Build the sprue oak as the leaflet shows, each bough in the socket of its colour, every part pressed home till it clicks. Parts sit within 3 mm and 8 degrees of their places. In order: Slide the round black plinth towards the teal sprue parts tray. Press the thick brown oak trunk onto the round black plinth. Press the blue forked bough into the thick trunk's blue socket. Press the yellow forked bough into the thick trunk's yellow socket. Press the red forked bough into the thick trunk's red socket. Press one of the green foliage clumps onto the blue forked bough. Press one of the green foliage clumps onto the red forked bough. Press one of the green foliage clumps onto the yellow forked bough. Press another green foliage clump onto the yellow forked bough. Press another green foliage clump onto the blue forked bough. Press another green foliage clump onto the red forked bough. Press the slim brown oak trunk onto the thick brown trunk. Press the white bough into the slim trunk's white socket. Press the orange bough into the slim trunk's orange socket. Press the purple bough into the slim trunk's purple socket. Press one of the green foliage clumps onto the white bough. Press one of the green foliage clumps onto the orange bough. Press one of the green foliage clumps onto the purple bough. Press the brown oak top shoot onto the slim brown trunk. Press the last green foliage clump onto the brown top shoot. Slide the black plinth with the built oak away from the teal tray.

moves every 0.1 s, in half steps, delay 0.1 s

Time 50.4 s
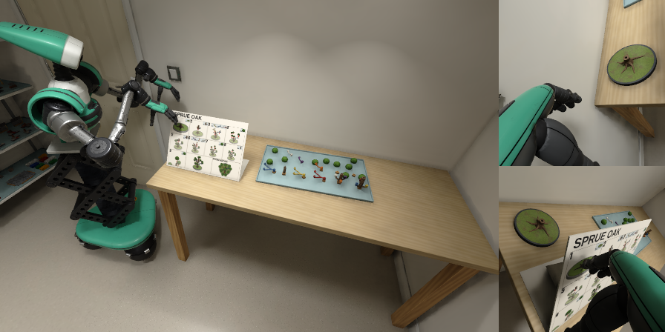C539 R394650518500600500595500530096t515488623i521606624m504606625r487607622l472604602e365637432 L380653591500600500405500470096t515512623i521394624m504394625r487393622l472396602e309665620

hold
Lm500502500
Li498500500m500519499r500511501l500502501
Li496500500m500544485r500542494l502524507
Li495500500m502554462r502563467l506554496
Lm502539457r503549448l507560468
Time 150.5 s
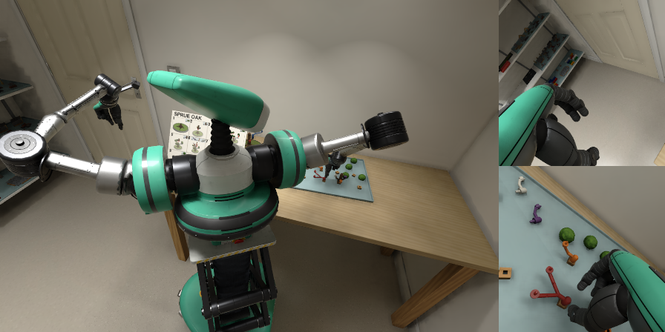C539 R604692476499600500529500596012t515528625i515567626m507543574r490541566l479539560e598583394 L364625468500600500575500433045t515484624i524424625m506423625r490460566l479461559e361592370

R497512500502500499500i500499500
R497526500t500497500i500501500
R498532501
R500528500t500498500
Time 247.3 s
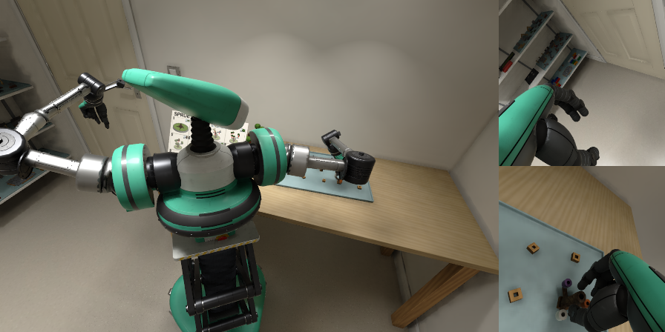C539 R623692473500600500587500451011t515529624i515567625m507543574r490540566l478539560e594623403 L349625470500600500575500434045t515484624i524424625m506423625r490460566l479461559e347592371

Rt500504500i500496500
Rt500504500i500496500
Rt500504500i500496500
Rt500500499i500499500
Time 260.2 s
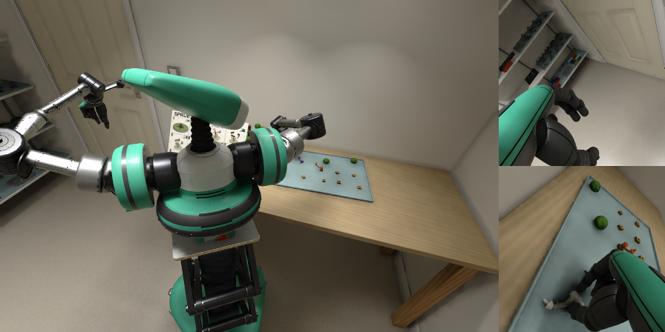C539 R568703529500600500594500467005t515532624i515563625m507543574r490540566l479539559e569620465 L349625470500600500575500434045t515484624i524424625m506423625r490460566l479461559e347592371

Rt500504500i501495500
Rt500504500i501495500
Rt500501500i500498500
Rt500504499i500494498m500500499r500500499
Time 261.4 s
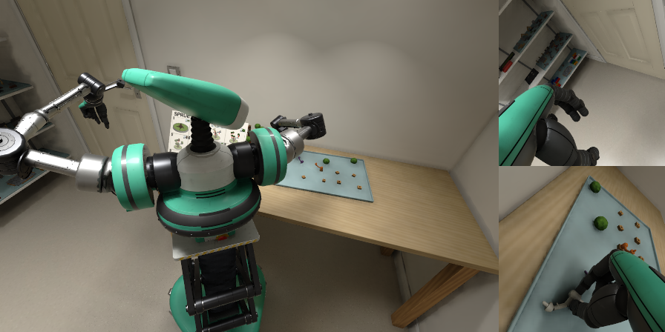C539 R568701530500600500595500468000t515535624i516558625m507544567r490540559l479539554e570619464 L349626470500600500575500434045t515484624i524424625m506423625r490460566l479461559e347592371

R548472483500464500500m500500497r500501498l500501498
R572482475500448500500
R580492473500438500500
R582500472500434500500m500501498r499501499l500501499
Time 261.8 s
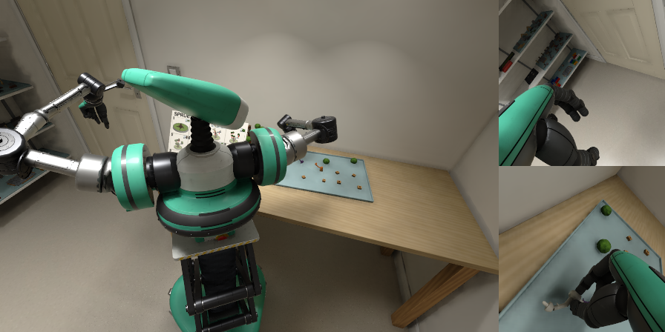C539 R581697526500600500600500501000t515535624i516558625m507544564r491541557l479540552e582618450 L349625470500600500575500434045t515484624i524424625m506423625r490460566l479461559e347592371

R582504472502432499500
R579506474502436499500
R574510475502442499500r500502499l500501500
R560518479502454499500
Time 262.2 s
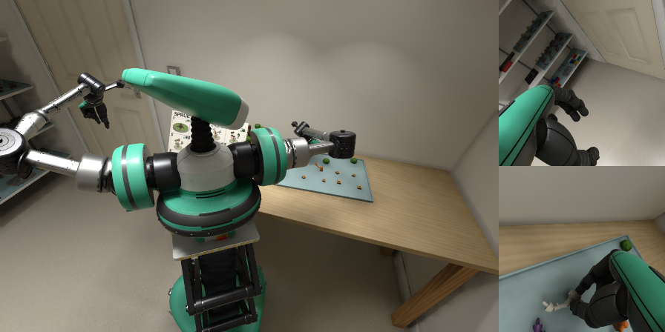C539 R595698521500600500592500540001t515535624i516558625m507545563r490541557l478541551e590621434 L349625470500600500575500434045t515484624i524424625m506423625r490460566l479461559e347592371

R536526487503470500500
R515526496501486502500
hold
R501504502
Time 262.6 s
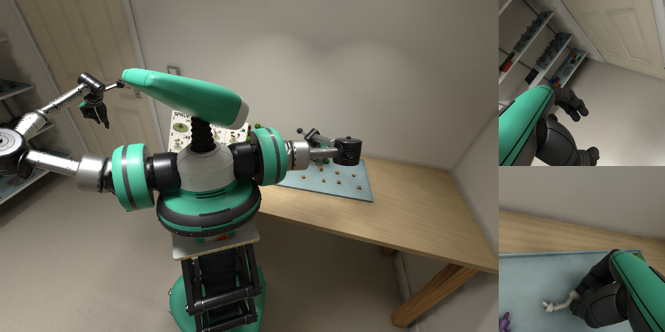C539 R602703519500600500582500557001t515535624i516558625m507545563r490543556l478542551e592623425 L349625470500600500575500434045t515484624i524424625m506423625r490460566l479461559e347592371

hold
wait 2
Rt501508498i501493498
Rt500503499i500498499
Rt500499500i500501500
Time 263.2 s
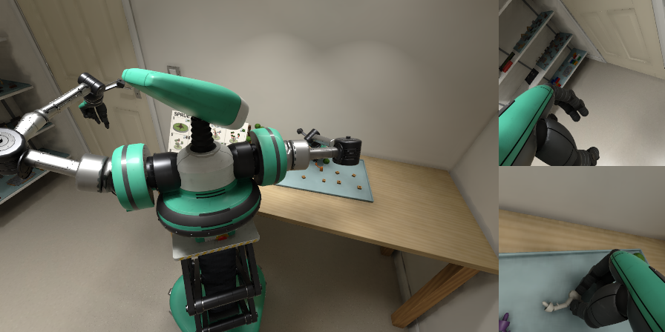C539 R602703519500600501583500556003t515534624i516560626m507545563r490543556l478542551e592623425 L349625470500600500575500434045t515484624i524424625m506423625r490460566l479461559e347592371

Rt500499500i500501500
Rt500498500i500502500
Rt500498500
Rt500494500i499505500m500500502r500499501l500499501
Rt500492500i499508500m500498504r500499502l500500503
Rm500499507r500498506l501498505
Rm499500504r500499504l500499503
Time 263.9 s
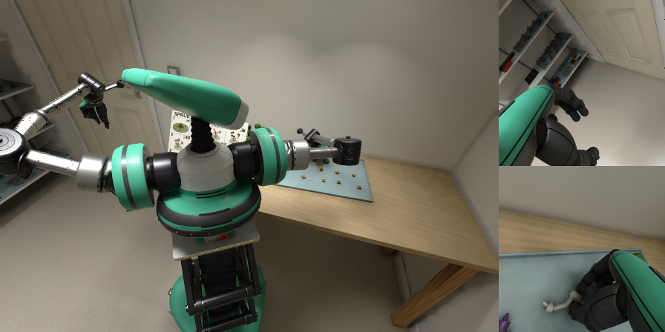C539 R602703519500600501583500556013t514527624i515567626m507543566r490542558l478541553e592623425 L349625470500600500575500434045t515484624i524424625m506423625r490460566l479461559e347592371

Rm499500502l501498504
Rm500500502r500498503
Rm500500502r500498503l501499503
Rm500500502r500499503
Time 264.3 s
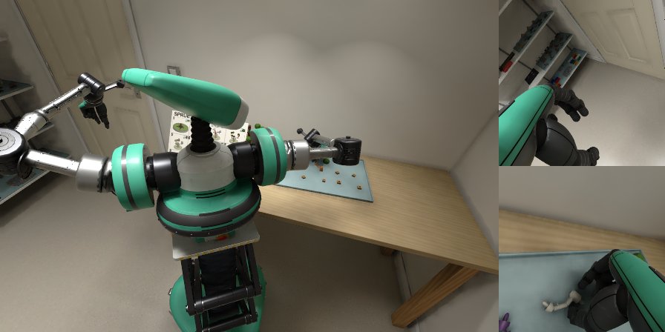C539 R602703519500600501583500556016t514525624i515569626m506543570r490540563l479539558e592623425 L349625470500600500575500434045t515484624i524424625m506423625r490460566l479461559e347592371

R500496500499498498500m500500502
R500482500494498495500m500500502r500501501l500500501
R497470502484498489500m500500502r500501501
R490464510467496477500m500500502r500501501
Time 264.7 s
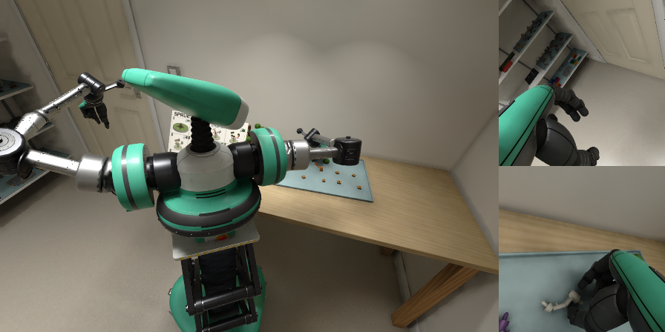C539 R602701519502600497582500557016t514525624i515569626m506543572r490540565l479539559e592622427 L349625470500600500575500434045t515484624i524424625m506423625r490460566l479461559e347592371

R485470517450492465500m500501502
R481476525442490459500
R480486526441490457500e439484624
R483500521448492459500
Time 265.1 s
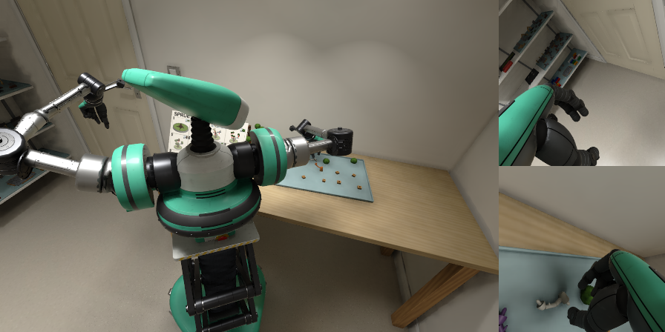C539 R600695521523593471579500561016t514525624i515569626m507543574r490540566l479539560e587620441 L349625470499600500575500434045t515484624i524424625m506423625r490460566l479461559e347592371

R490510513459494464500
R495514504474496480500
R498506501
R502500499499500498500
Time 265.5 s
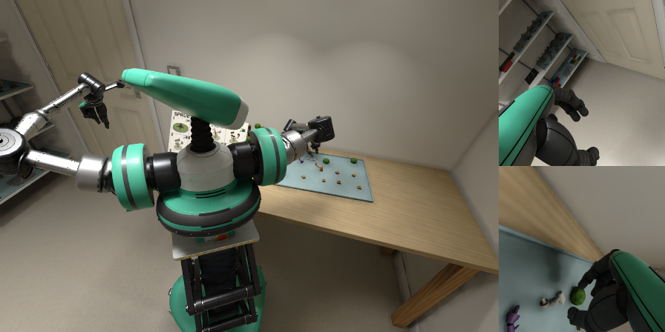C539 R598696523544573447577500564016t514525624i515569626m507544574r490540566l479539560e575619458 L349626470500600500575500434045t515484624i524424625m506423625r490460566l479461559e347592371

hold
R500502500
R502514496
R507524492502498499500
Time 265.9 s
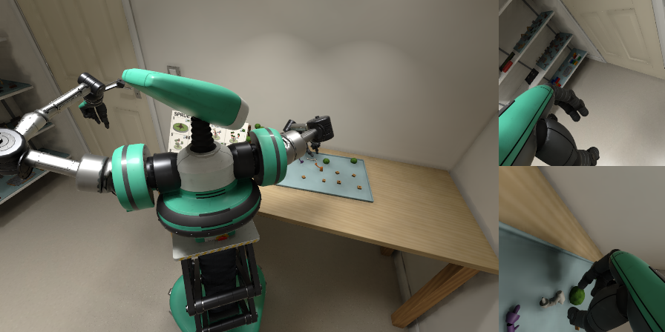C539 R599696523544572447577500564016t514525624i515569626m507544574r490540566l479539560e575620459 L349625470500600500575500434045t515484624i524424625m506423625r490460566l479461559e347592371

R510528490
R510526490
R507522492
R502514496
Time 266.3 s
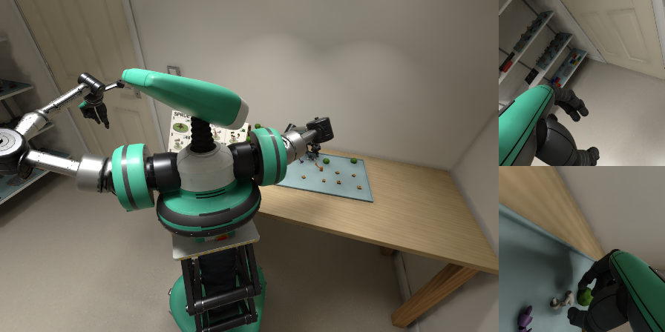C539 R600701521545572447576500565016t514525624i515569626m507544574r490540566l479539560e575621459 L349625470500600500575500434045t515484624i524424625m506423625r490460566l479461559e347592371

R500508497
hold
hold
hold
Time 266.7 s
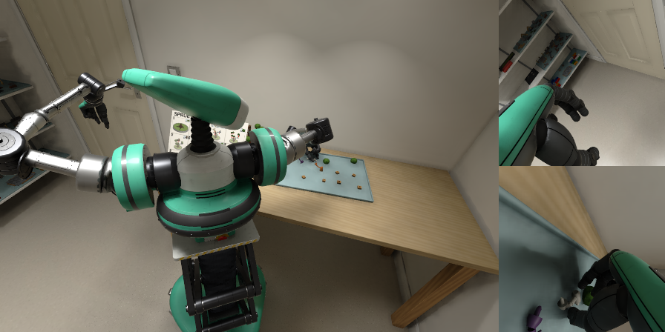C539 R601704520545572447576499565016t514525624i515569626m507544574r490540566l479539560e575622459 L349625470500600500575500434045t515484624i524424625m506423625r490460566l479461559e347592371

R500500500t500505500i500494500
R502502499
Rt501505500i501494500
R502502499t501505500i501494500
Ri501493500
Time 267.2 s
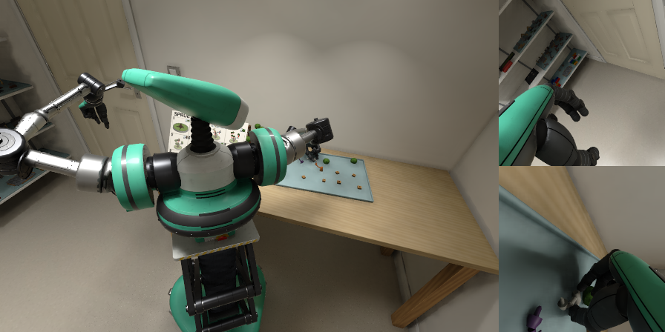C539 R601704520545572448576499565009t514530624i515564626m507544574r490540566l479539560e575622459 L349625470500600500575500434045t515484624i524424625m506423625r490460566l479461559e347592371

Rt501505500i501492500
Rt500505500i501491499
Rt500505500i501490499
Rt500502499i501492498
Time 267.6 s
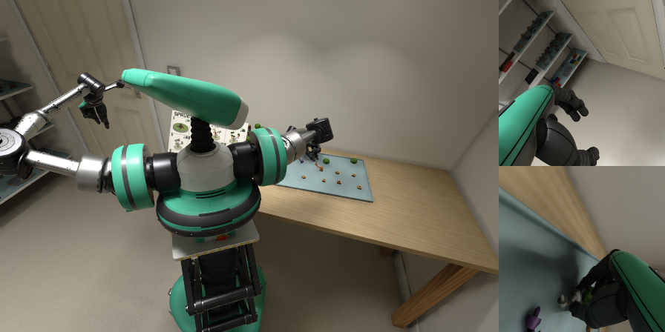C539 R601704520546572448576499565003t515534625i515560627m507544575r490540566l479539560e575622459 L349626470500600500575500434045t515484624i524424625m506423625r490460566l479461559e347592371

Rt501507497i502489496m500500498r500500499l500501499
Rt502511496i503485495m500500497r500500497l501500497
Ri502486495m500500497l501500497
Rm500500497r500500497l501500497
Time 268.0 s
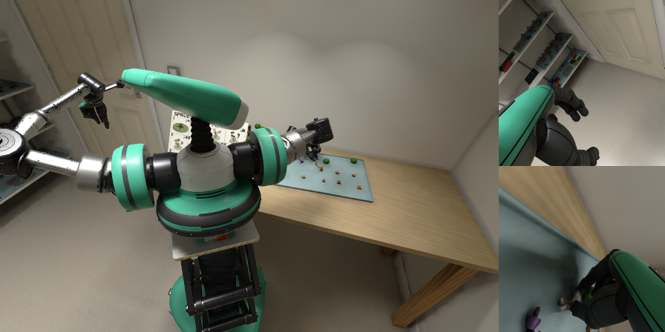C539 R601704520546572448576499565001t515535624i516558627m507544572r490540564l479539558e575622459 L349625470500600500575500434045t515484624i524424625m506423625r490460566l479461559e347592371

Rm500500497r500500497l501500497
R499500498m500500497r500500497
R499484498m500500497r500500497l500500498
R502466499500504500500
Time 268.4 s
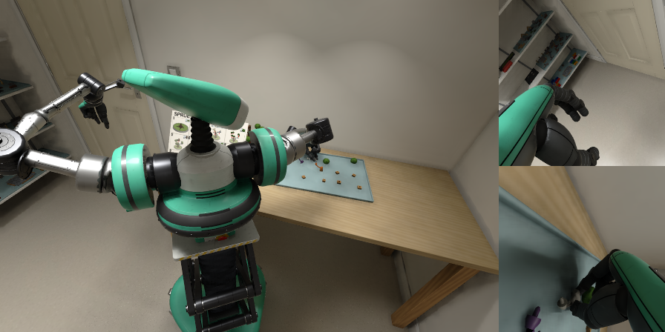C539 R601704520546572448576499565001t515535624i516557626m507544569r490540561l480539555e575622459 L349625470500600500575500434045t515484624i524424625m506423625r490460566l479461559e347592371

R504460495507524502500t501507498i502491497m500500497r500501498l500501498
R507466489512546506500t501505499i501494498l500501499
R508476484515556506500m500500499r499502500l500501500
R510482480515558503500t501507498m500500501
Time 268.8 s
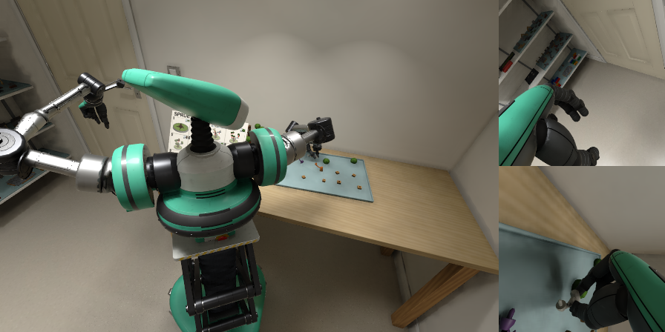C539 R601697519535575445585498552002t515534625i516557626m507544566r491541558l479540553e576620458 L349625470500600500575500434045t515484624i524424625m506423625r490460566l479461559e347592371

R509484475517558499500r500500501l500500501
R508484474517560499500m500500501r500500501
R508486474517560499500i501493498m500500501
R508488474516558498500
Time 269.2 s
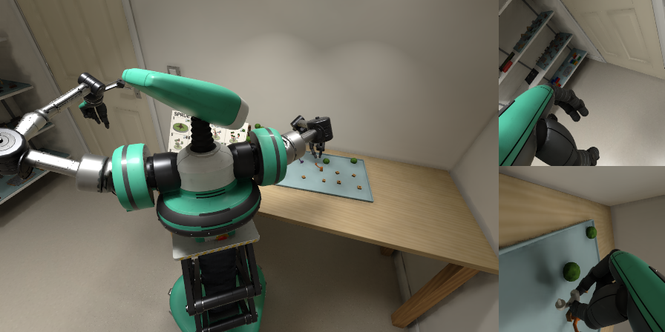C539 R602694514508584446600495507002t515534624i516558626m507544567r490541559l478540554e575621459 L349625470500600500575500434045t515484624i524424625m506423625r490460566l479461559e347592371

R508488474515558493500
R508488474514558492500
R508490474514558492500l500500501
R506492472513558490500
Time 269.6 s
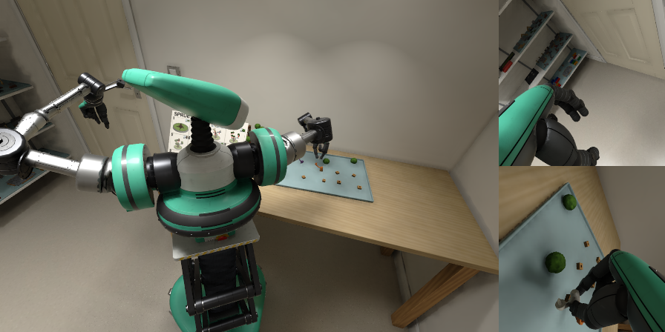C539 R603692509493589454595493471002t515534624i516558626m507544567r490542559l478540554e575621459 L349625470500600500575500434045t515484624i524424625m506423625r490460566l479461559e347592371

R505492474513558487500i501494498
R503490475512558486500i501493498
R502490476509558485500l501500500
R500490474507558487500
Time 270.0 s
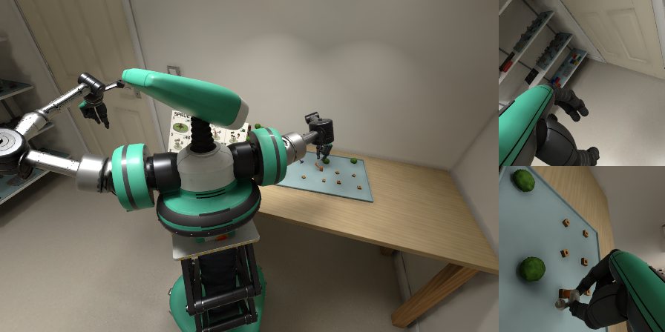C539 R603690505484594469574490434002t515534624i516558626m507544567r490542560l478540555e577622457 L349625470500600500575500434045t515484624i524424625m506423625r490460566l479461559e347592371

R498492474506558485500e506494495
R496490475505558484500e505484496
R494490476502558483500t501508498i501492498e502480496
R493490478502558483500t501509497i501491497m500500499r500500499l500500499e505482496
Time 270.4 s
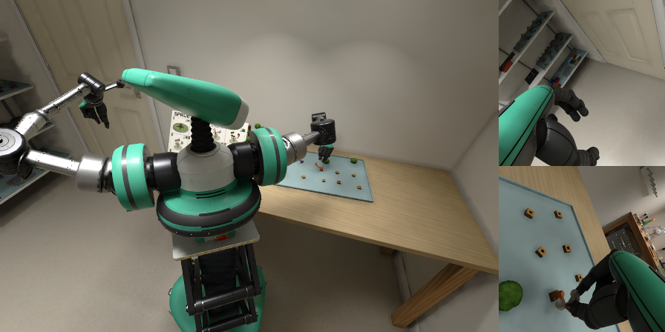C539 R603688499485597481535488407001t515534624i516558626m507544567r490542560l479540555e578619455 L349625470500600500575500434045t515484624i524424625m506423625r490460566l479461559e347592371

R491490479499558483500t501510497i501490497m500500498r500501498l500501498e503484498
R488490481498560484500t501511497i502489497m500500497e504488495
R486490483495560484500t501512496i502488496r500501498l500501498e501486494
R486492483493558485500m500501498e504492495
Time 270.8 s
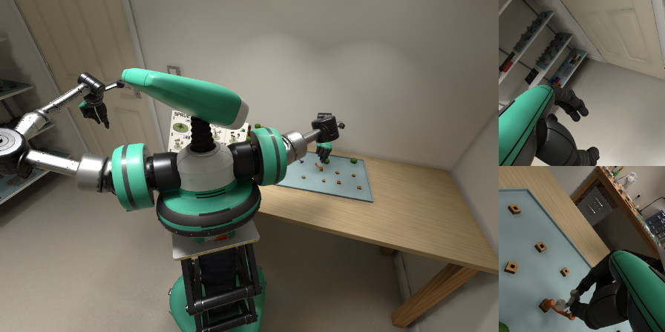C539 R601687496489598486498486401001t515534624i516557626m507544565r490542558l478541553e579617454 L349625470500600500575500434045t515484624i524424625m506423625r490460566l479461559e347592371

R483490485493558485500t502511497r500501498e508494491
R483492485491558485500t502509498i502491497l500500499e509498485
R481492489489558486500t502511497i502490497m500500499e507500487
R483492491489558489500t501510497i501491497
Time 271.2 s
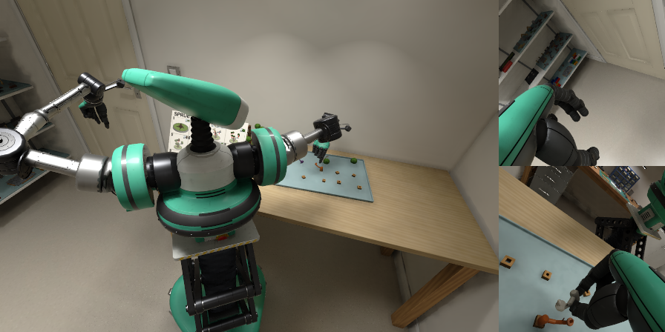C539 R598685493495599484456484412002t515534624i516557626m507545564r490543556l478542551e580615452 L349625470500600500575500434045t515484624i524424625m506423625r490460566l479461559e347592371

R481492492487558490500t500507498i500494498m500499500r500499501l501500501
R479492493485558491500t501508498i501492498m500499501e514514479
R479494493484558492500t501506498i501494498m500499502r500499502l501499502e516520475
R481494495485560494500t501507498i501493498m500500503e520518467
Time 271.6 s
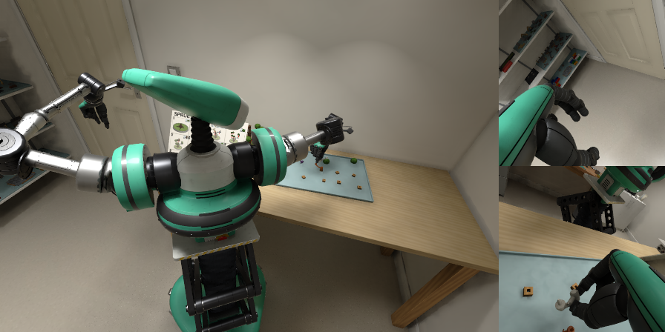C539 R594684491495597477423482438001t515534624i516557626m507544563r490543557l478542552e583617449 L349625470500600500575500434045t515484624i524424625m506423625r490460566l479461559e347592371

R482494494484560495500r500499502
R481494495483558498500l500500501
R481496495483558498500t501508498i501492498
R481498495483558501500t501507498i501493498
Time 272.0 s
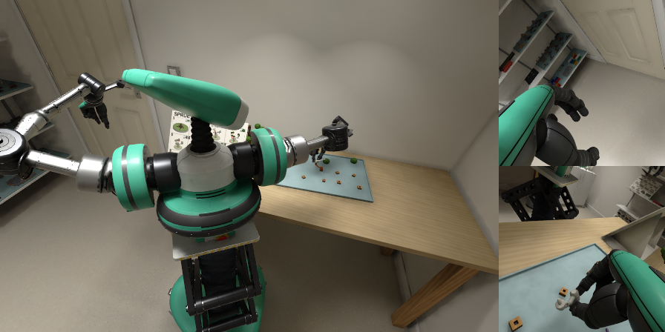C539 R590683490488594469405480477001t515534624i516557626m507544566r490541559l479541553e586620442 L349625470500600500575500434045t515484624i524424625m506423625r490460566l479461559e347592371

R481502495484560502500t501508498i501492498
R482506494484560505500t501509497i501491497
R484510492484558505500t501510497i501490497m500500499r499501499l500500499
R485512491483558508500t502511496i502489496m500500498r499501498l500501498
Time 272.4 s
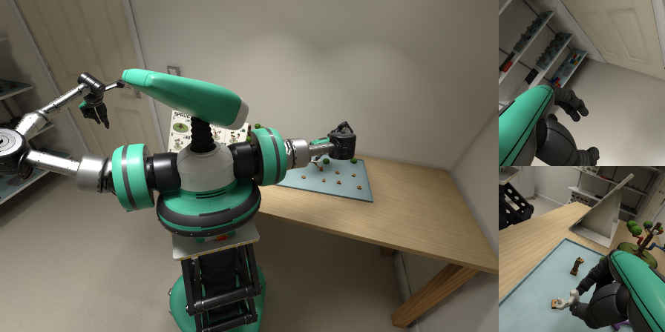C539 R585683489473590466404479521001t515535624i516557627m507545566r490541559l478541554e591622432 L349625470500600500575500434045t515484624i524424625m506423625r490460566l479461559e347592371

R487516493486558508500t502512496m500500497r500501498
R489520493487560510500t501511497i502489496r500501498
R492524493489560511500l500500499
R495526494488560514500e502516428
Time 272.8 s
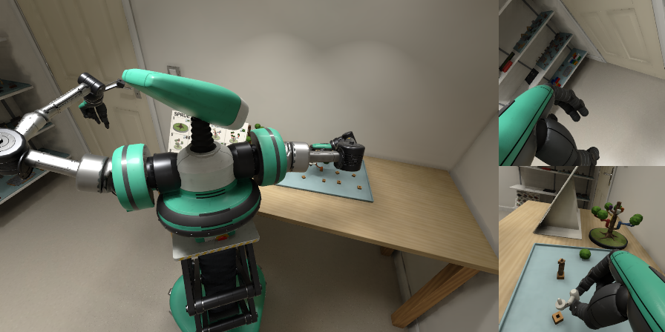C539 R582686488452584473426479564001t516535624i516557626m507545564r490543557l478542552e594625415 L349625470500600500575500434045t515484624i524424625m506423625r490460566l479461559e347592371

R497528492491558515500e499518427
R497528492494558515500e495520425
R498530491495558516500
R499530493495558516500
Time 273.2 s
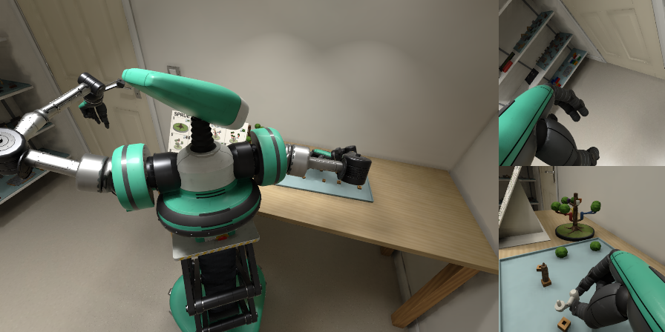C539 R580692487436576490460478589001t515535624i516557626m507545563r490543556l478542551e593629400 L349625470500600500575500434045t515484624i524424625m506423625r490460566l479461559e347592371

R501534494495550514500
R499532496499540511500
R499520498501522507500t501510497i501491497
R500508497501508502500t501507498i501494498
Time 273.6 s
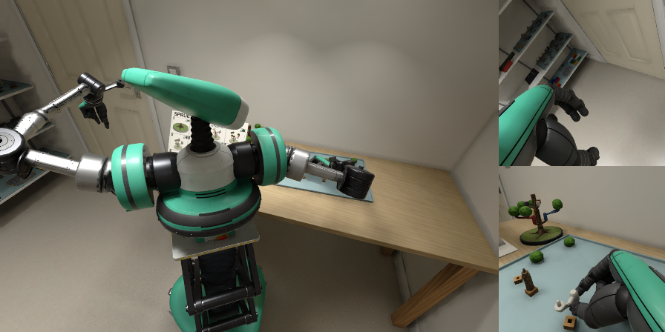C539 R580697487429570509491478597001t515535624i516557626m507545563r490543556l478542551e591631392 L349625470500600500575500434045t515484624i524424625m506423625r490460566l479461559e347592371

R500502500t501505498m500500502r500499502l501499502
Rt501506498m500500503
R499500498r500499503l501499502
R501500489496500501500m500500502
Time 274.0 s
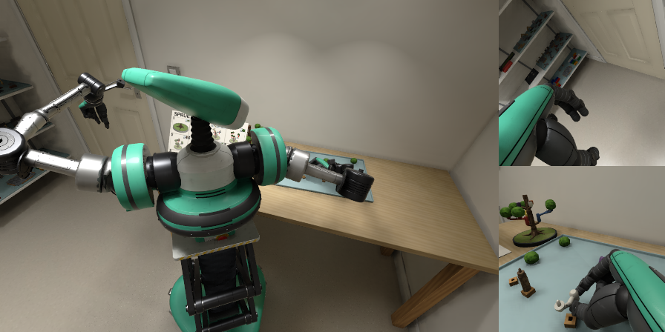C539 R580698487429569512494477597001t516534624i516557626m507544565r490542558l478541553e591632391 L349625470500600500575500434045t515484624i524424625m506423625r490460566l479461559e347592371

R502500480492500503500e498500491
R502500476492500506500e496496485
R502500476494500505500e499494488
R502498483e499494496
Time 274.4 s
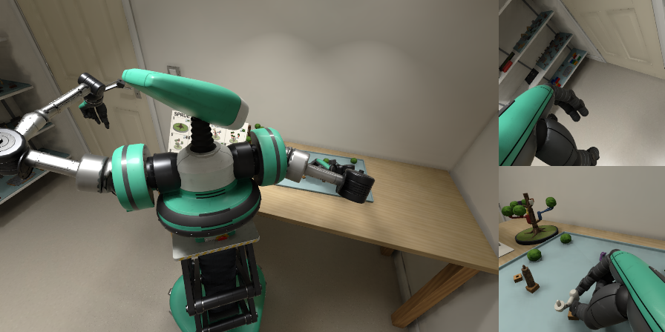C539 R580698483427568509495482598001t516534624i516557626m507544567r490542560l479540554e590631388 L349626470500600500575500434045t515484624i524424625m506423625r490460566l479461559e347592371

Re500496497
hold
hold
hold
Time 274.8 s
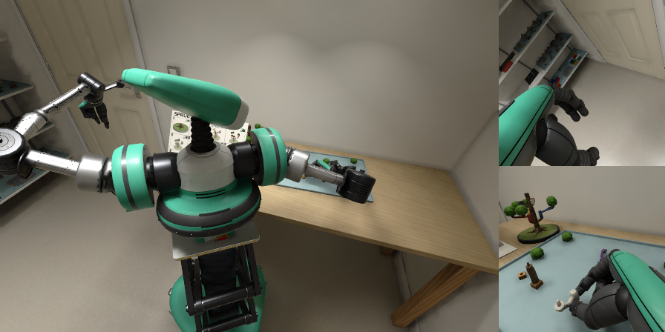C539 R580698481427568508495483598001t516534624i516557626m507544567r490542560l479540554e590630388 L349625470500600500575500434045t515484624i524424625m506423625r490460566l479461559e347592371

hold
R500500503498500501500
R501504504498500504500
R501506504498500504500
R500506503
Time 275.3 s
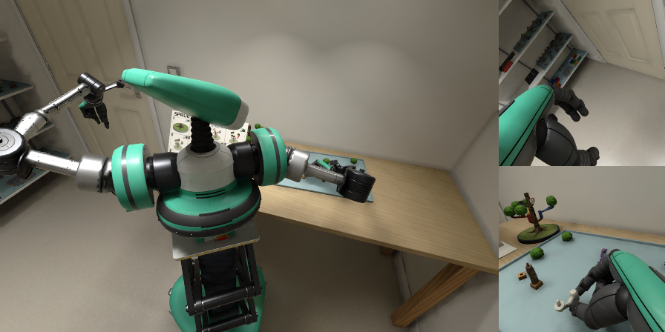C539 R580699482426567508495483598001t516534624i516557626m507544567r490542560l479540554e590630389 L349625470500600500575500434045t515484624i524424625m506423625r490460566l479461559e347592371

hold
R500502500
R500502500
R500502500
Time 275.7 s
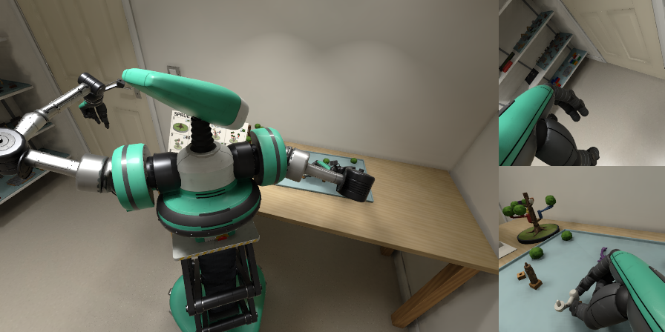C539 R580699482425566508495484599001t516534624i516557626m507544567r490542560l479540554e591631390 L349625470500600500575500434045t515484624i524424625m506423625r490460566l479461559e347592371

R500502500
R500502500
R500502500
R500502500
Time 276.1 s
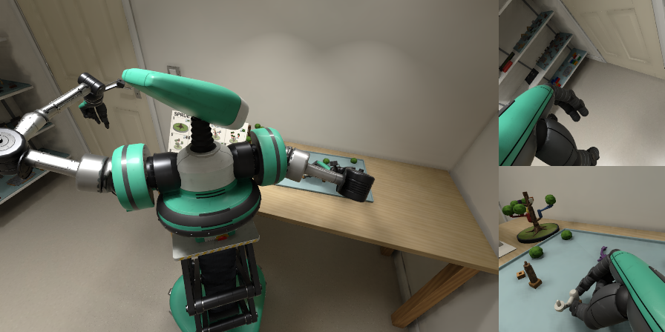C539 R580700482425566508495484599001t516534624i516557626m507544567r490542560l479540554e591631390 L349625470500600500575500434045t515484624i524424625m506423625r490460566l479461559e347592371

R500504500
R500506500
R500506500
R500498500
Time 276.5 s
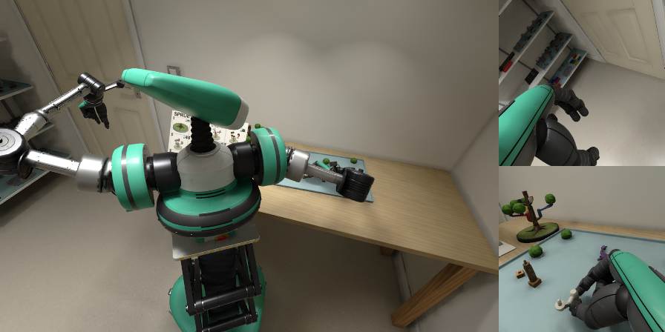C539 R580701482425566508495484599001t516534624i516557626m507544567r490542560l479540554e591632390 L349625470500600500575500434045t515484624i524424625m506423625r490460566l479461559e347592371

R500496500t500507498l500500501
hold
hold
hold
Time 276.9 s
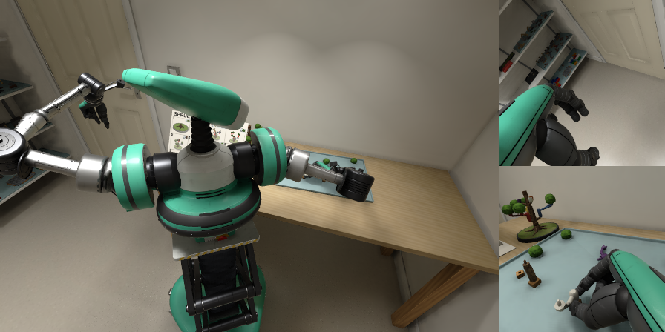C539 R580701482425566508495484599001t516534624i516557626m507544567r490542560l478540554e591631390 L349625470500600500575500434045t515484624i524424625m506423625r490460566l479461559e347592371

hold
hold
hold
R501500502
hold
